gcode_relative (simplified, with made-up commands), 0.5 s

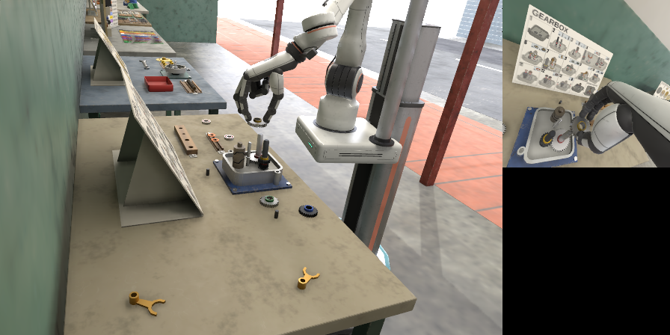R 429 275 177, 3 3 -100, 96 -28 2, 33, tips 20 40 177, 34 92 178, 9 98 178, -15 60 80, -31 59 72. Base. Camera 653 1309 534, -19 -87 -45, -98 16 9

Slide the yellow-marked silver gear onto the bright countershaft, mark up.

G91 G1 X-11.2 Y12.2 Z-15.6 A0.1 B0.2 C-1.0 S19.0
